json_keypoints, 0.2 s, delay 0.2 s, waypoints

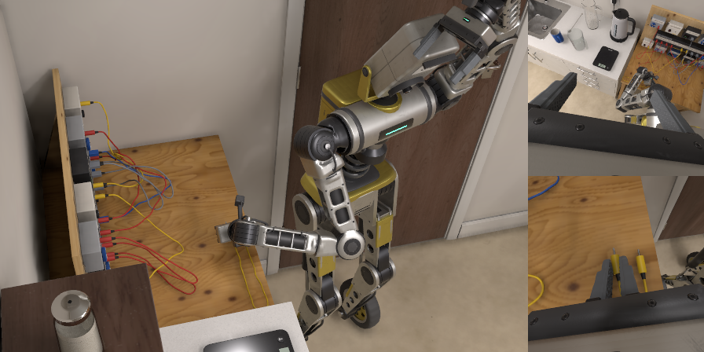R -59 -414 40, -69 17 -70, 22 97 1, 12. L 273 -103 735, 4 -75 -67, -99 6 -12, 110. Base. Camera 1101 -1117 1646, -57 40 -71, 54 84 5
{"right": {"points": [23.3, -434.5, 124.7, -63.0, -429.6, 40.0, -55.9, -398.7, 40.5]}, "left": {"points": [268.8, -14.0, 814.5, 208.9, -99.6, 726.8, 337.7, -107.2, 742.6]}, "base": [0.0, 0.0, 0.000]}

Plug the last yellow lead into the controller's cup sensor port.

{"right": {"points": [18.8, -439.7, 165.4, -66.0, -438.3, 79.9, -64.1, -418.4, 80.7]}, "left": {"points": [268.8, -14.0, 814.6, 208.9, -99.6, 726.8, 337.7, -107.2, 742.7]}, "base": [0.1, 0.0, 0.000]}
